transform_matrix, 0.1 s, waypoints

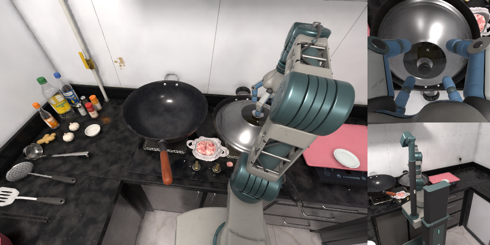R 510 -153 310, 1 0 -100, 76 65 0, 89, tips 0 -54 157, 54 0 158, 0 54 158, -54 0 158. Base. Head 2 49. Camera 18 166 756, 66 2 -75, 3 -100 0
matrix: -0.650 0.760 0.007 0.510 0.760 0.650 -0.002 -0.153 -0.006 0.004 -1.000 0.310; gripper: 0.089; thumb: 0.000 -0.054 0.157; index: 0.054 0.000 0.158; middle: 0.000 0.054 0.158; ring: -0.054 0.000 0.158
base: 0.000 0.000 0.000
head: 0.030 0.849

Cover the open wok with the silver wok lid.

matrix: -0.650 0.760 -0.001 0.507 0.760 0.650 0.001 -0.151 0.001 0.000 -1.000 0.313; gripper: 0.090; middle: 0.000 0.055 0.158
head: 0.032 0.848
